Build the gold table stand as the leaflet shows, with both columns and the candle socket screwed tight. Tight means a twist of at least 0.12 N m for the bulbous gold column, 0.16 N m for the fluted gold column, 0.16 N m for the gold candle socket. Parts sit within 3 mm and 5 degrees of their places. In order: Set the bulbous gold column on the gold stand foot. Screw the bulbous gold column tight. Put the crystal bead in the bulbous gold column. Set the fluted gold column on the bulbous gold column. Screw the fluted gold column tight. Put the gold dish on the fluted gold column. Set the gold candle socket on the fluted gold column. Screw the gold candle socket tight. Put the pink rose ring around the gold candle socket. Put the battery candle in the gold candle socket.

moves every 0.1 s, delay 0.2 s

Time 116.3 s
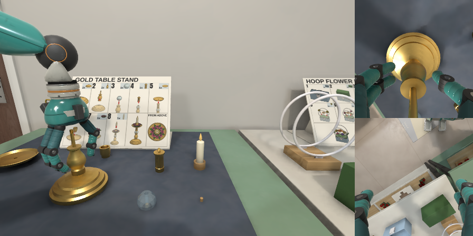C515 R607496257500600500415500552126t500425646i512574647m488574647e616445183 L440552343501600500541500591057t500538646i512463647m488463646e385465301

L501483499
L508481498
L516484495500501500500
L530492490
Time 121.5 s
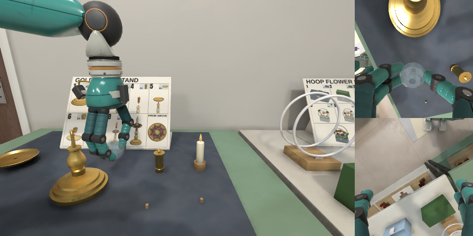C515 R607496257500600500415500552126t500425646i512574647m488574647e616445183 L468541334501600500534500594029t500523644i512477646m488476646e397470311

L461470514500491500500
L467479512500492500500
L477490509500494500500
L488499506
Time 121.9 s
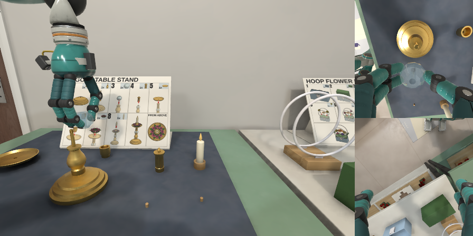C515 R607496257500600500415500552126t500425646i512574647m488574647e616445183 L448525341501600500518500598029t500523644i512477646m488476646e387459301

L496504503500499501500
L499504501
L500503500
hold
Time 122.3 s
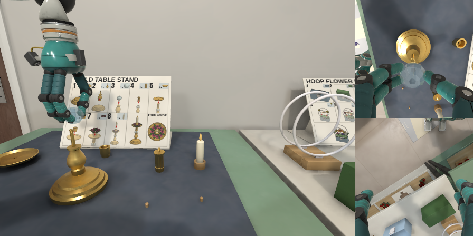C515 R607496257500600500415500552126t500425646i512574647m488574647e616445183 L443524343500600500514500599029t500523644i512477646m488476646e384458298

hold
hold
L498501500
L496502500
L494503500
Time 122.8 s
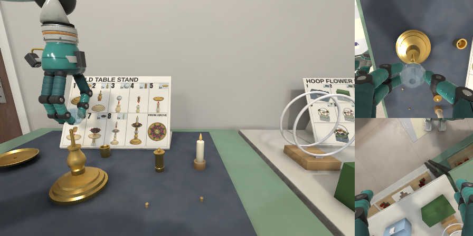C515 R607496257500600500415500552126t500425646i512574647m488574647e616445183 L443525343500600500514500599029t500523644i512477646m488476646e384458298

L493504500
L495506500
L497507500
L499506500
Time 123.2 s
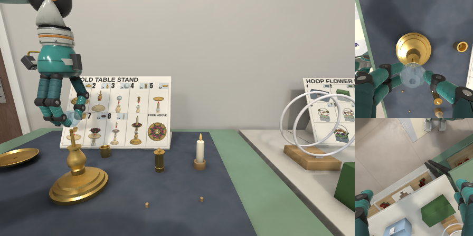C515 R607496257500600500415500552126t500425646i512574647m488574647e616445183 L440526343500600500514500599029t500523644i512477646m488476646e383458297

L500504500
hold
hold
hold
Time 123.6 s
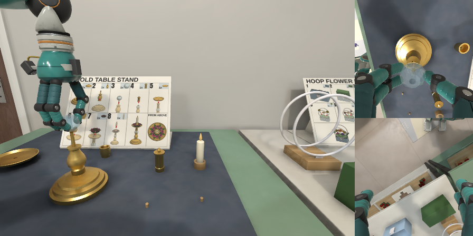C515 R607496257500600500415500552126t500425646i512574647m488574647e616445183 L440529343500600500514500599029t500523644i512477646m488476646e383458297

L500503500
L500507500
L500513500
L500517500
L499517500
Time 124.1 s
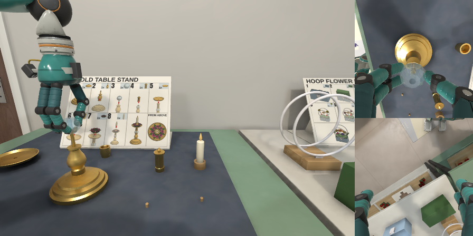C515 R607496257500600500415500552126t500425646i512574647m488574647e616445183 L440531344500600500514500599029t500523644i512477646m488476646e383458297

L499515501t500481493i500516495
L499511500t500482494i500515496m500516495
L500507500t500487496i500511497m500511497
Lt500495499i500504499m500504499
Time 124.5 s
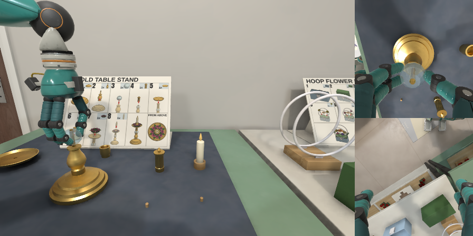C515 R607496257500600500415500552126t500425646i512574647m488574647e616445183 L440538344500600500514500599029t500523645i512477646m488476646e383460298

Lt500501500i500499500m500499500
Lt500502500i500498500m500498500
Lt500503499i500497500m500497500
Li500496500m500496500
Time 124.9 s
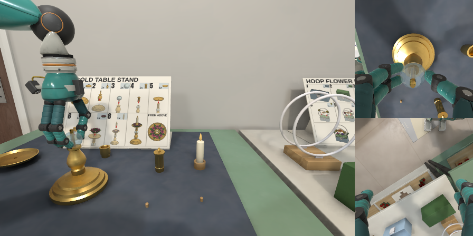C515 R607496257500600500415500552126t500425646i512574647m488574647e616445183 L440539344500600500514500599033t500525645i512475646m488475646e383461298

Lt500502500m500497500
Lt500502501
Lt500505501i500496500m500496500
Lt500509501i500492500m500493500
Lt500508500m500493500
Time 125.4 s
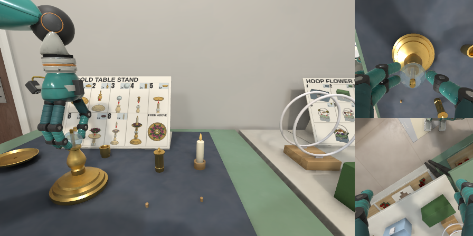C515 R607496257500600500415500552126t500425646i512574647m488574647e616445183 L440539344500600500514500599039t500528645i512472647m488471647e383461298

hold
hold
hold
Lt500502500i500498500m500498500
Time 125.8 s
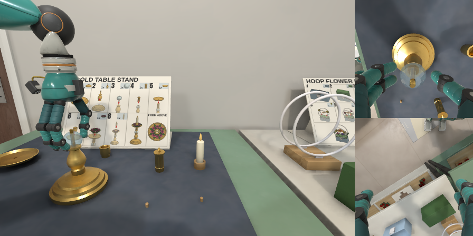C515 R607496257500600500415500552126t500425646i512574647m488574647e616445183 L440539344500600500514500599055t500537645i512464647m488464647e383461298

Lm500498500
L500498499500498500500t500502500i500498500
L500492499500494500500
L500485499500490500500
L500478500500485500500
L501473500500479500500
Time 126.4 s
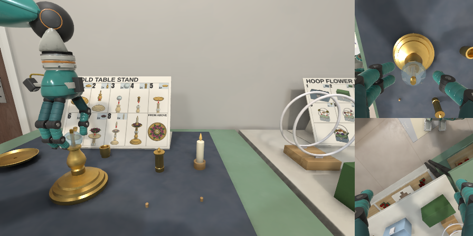C515 R607496257500600500415500552126t500425646i512574647m488574647e616445183 L440536343500600500509500600060t500539645i512462647m488462646e383460298

L504473502500474500500
L509479504500471500500t500499500i500501500m500501500
L518492507499464500500
L528504511499458500500e520509521
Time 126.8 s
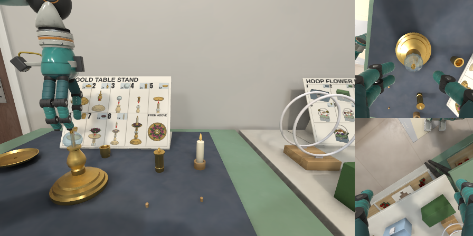C515 R607496257500600500415500552126t500425646i512574647m488574647e616445183 L441526344500600500476500597060t500539645i512462646m488462646e383458297

L535513514500453500500t500496500i500503500m500503500
L539516515501449500500t500498500i500502500m500502500
L539519514500448500500t500496500i500503500m500503500
L538518514500449500500t500499500i500501500m500501500
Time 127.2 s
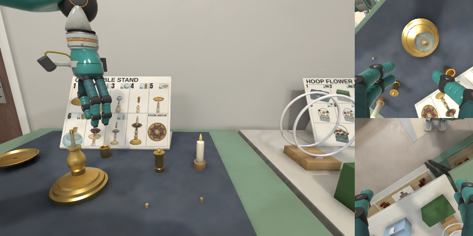C515 R607496257500600500415500552126t500425646i512574647m488574647e616445183 L451527348500600500429500570057t500538645i512463647m488463647e391462305

L539518514500448500500i500501500
L540518514501449500500t500499500e536513518
L540518513501449500500i500501500m500501500e537512516
L538518513501451500500e536513513
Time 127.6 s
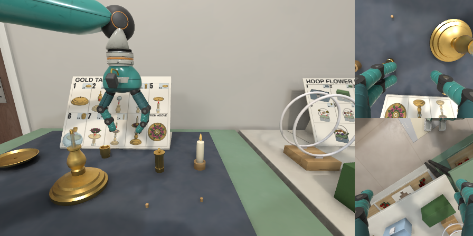C515 R607496257500600500415500552126t500425646i512574647m488574647e616445183 L470536355500600499400500491053t500535645i512465647m488465647e405470315

L531518511500459499500t500496500i500503500m500503500e531513509
L523516509501469499500t500499500i500501500m500501500
L513513505501482500500i500501500
L506510501500492500500t500502500
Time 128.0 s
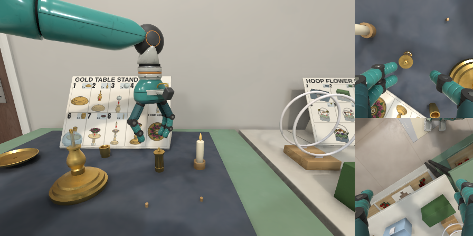C515 R607496257500600500415500552126t500425646i512574647m488574647e616445183 L484543359500600499422500437050t500534645i512466647m488466647e421475321

L502504501500497500500t500501500
hold
hold
hold
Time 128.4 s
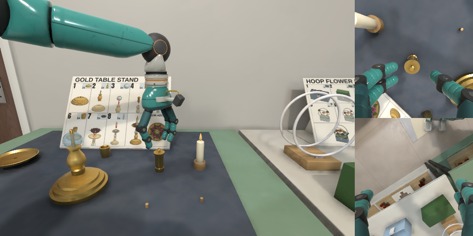C515 R607496257500600500415500552126t500425646i512574647m488574647e616445183 L488547361500600500435500424050t500534645i512467647m488467647e425478322

L499506500
L499515500t500499500m500501500
L499524501t500496500i500503500m500503500
L500528501t500498500
L500522501t500496499i500504499m500504499
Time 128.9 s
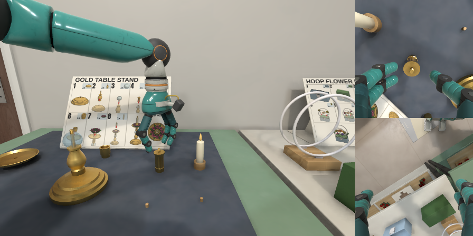C515 R607496257500600500415500552126t500425646i512574647m488574647e616445183 L488551361500600500435500424049t500534645i512467647m488467647e425479322

L500513500t500497500i500503500m500503500
Lt500490500i500511500m500511500
L500502500500501500500t500496500i500504500m500503500
L500501500t500498500i500502500m500502500
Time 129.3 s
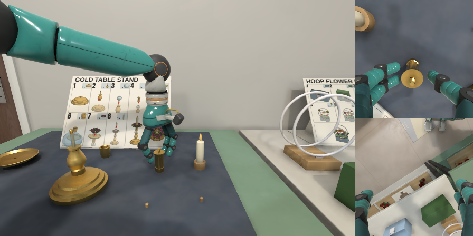C515 R607496257500600500415500552126t500425646i512574647m488574647e616445183 L487559361500600500435500424041t500529645i512471646m488471646e427484322

L500500500500500500500t500493500i500507500m500507500
Lt500489500i500512500m500512500
Lt500492500i500508500m500509500
Lt500491497i500507498m500507498
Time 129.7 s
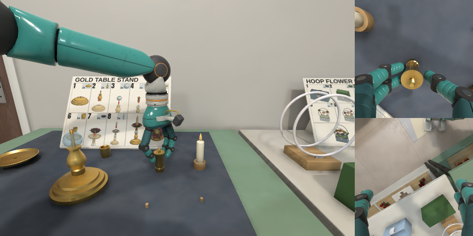C515 R607496257500600500415500552126t500425646i512574647m488574647e616445183 L487559361500600500435500424026t500522645i512478647m488478647e427484322

Lt500484493i500511495m500512495
Lt500479490i500515493m500516493
hold
Lt500480490i500516494m500517493
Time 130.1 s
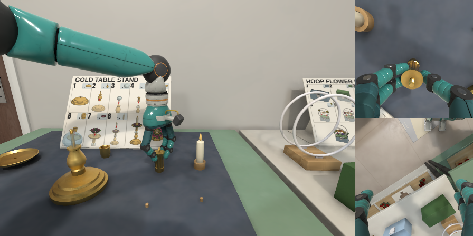C515 R607496257500600500415500552126t500425646i512574647m488574647e616445183 L487559361500600500435500424015t500516645i512484646m488483646e427484322

L500496499
L500490499t500480491
L499481500
L499474500500499500500
L498469499500496500500
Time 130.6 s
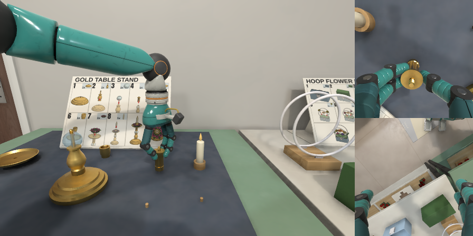C515 R607496257500600500415500552126t500425646i512574647m488574647e616445183 L488558361500600500435500424014t500516644i512484646m488483646e426483322

L494467498500492500500e491481499
L488470495500482500500e485480497
L480474492500472500500
L473478489499461500500
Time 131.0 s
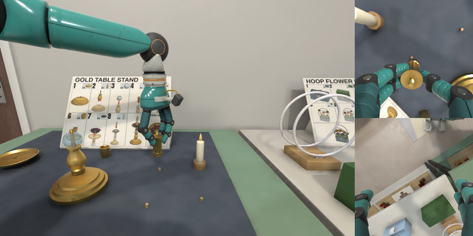C515 R607496257500600500415500552126t500425646i512574647m488574647e616445183 L487547361500600500438500422014t500516644i512484646m488483646e423477321

L469480487499454500500
L468481486499451500500
L467480486500450500500
L467480485500449500500e468480482
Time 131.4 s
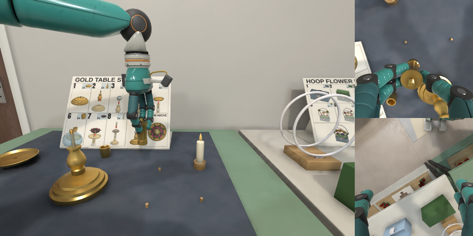C515 R607496257500600500415500552126t500425646i512574647m488574647e616445183 L476535356500600500489500401014t500516644i512484646m488483646e412470318

L467480485500450500500
L468480486499451500500
L468479486499451500500
L468480485499450500500
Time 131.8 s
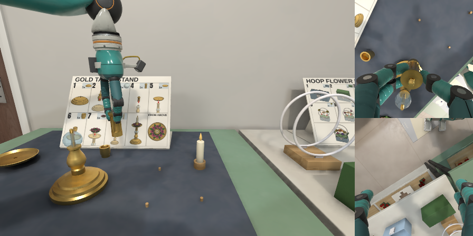C515 R607496257500600500415500552126t500425646i512574647m488574647e616445183 L461526350500600501559500419014t500516644i512484646m488483646e398462310

L468481485500451500500
L472485488500457500500
L477490491499464500500
L486498494499476500500
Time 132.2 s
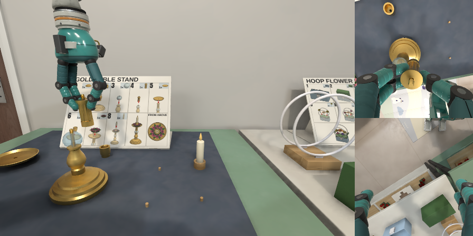C515 R607496257500600500415500552126t500425646i512574647m488574647e616445183 L448518344501600501598500479014t500516644i512484646m488483646e387456300

L492504497500487500500
L497506499500495501500
L499504500
hold
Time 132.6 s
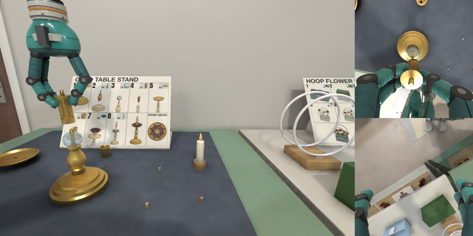C515 R607496257500600500415500552126t500425646i512574647m488574647e616445183 L441516341501600500599499517014t500515644i512484646m488483646e382454294

hold
hold
L500502503
L501504505499500501500
L501507506499500502500
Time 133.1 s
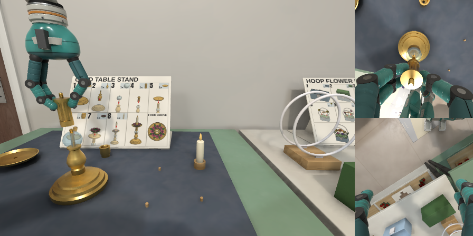C515 R607496257500600500415500552126t500425646i512574647m488574647e616445183 L440517341500600500598500518014t500515644i512484646m488483646e382454294

L501508505
L500507503500500501500
L500505501500504500500
L501503500500524500500
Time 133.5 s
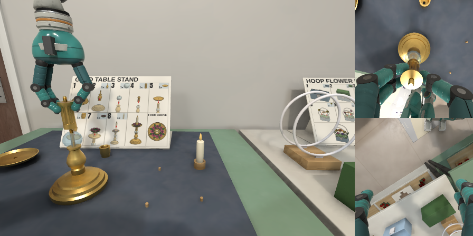C515 R607496257500600500415500552126t500425646i512574647m488574647e616445183 L441520343498600499598502518014t500515644i512484646m488483646e384455297

L501502499500545500500
L500502498500555500500
L500503498500558500500
L499503499500558500500
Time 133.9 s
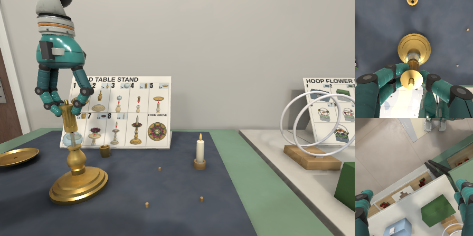C515 R607496257500600500415500552126t500425646i512574647m488574647e616445183 L441521343497600500599502484014t500515644i512484646m488483646e384456297

L499503499500558500500
L499503500500559500500e498497496
L499503500500558500500e498496496
L499503500500558500500
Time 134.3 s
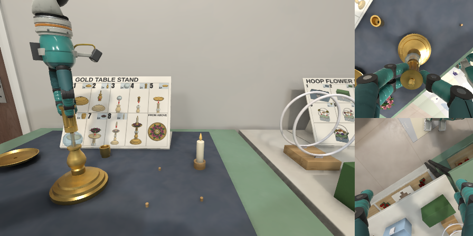C515 R607496257500600500415500552126t500425646i512574647m488574647e616445183 L440521343498600502553503415014t500515644i512484646m488483646e383456296

L499503501500558500500
L499503501500558499500
L500503501500558500500
L500503502500559500500
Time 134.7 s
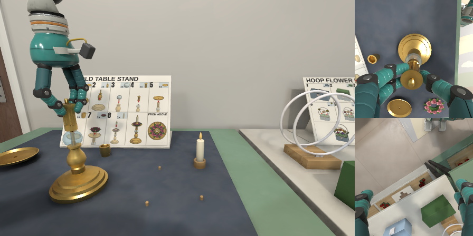C515 R607495257500600500415500552126t500425646i512574647m488574647e617444183 L440521343501600503469503405014t500516644i512484646m488484646e382454295

L500503502500559500500
L501503502500559500500
L501503502500559500500
L502503502500559500500
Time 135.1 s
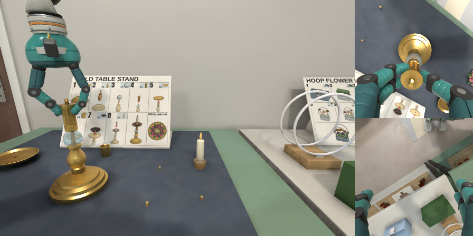C515 R607495257500600500415500552126t500425646i512574647m488574647e617445183 L440521343503600502413503451014t500516644i512485646m488484646e381454294

L502503502500558500500
L503503502500558500500
L503503502500559500500e504500505
L503503501500559500500
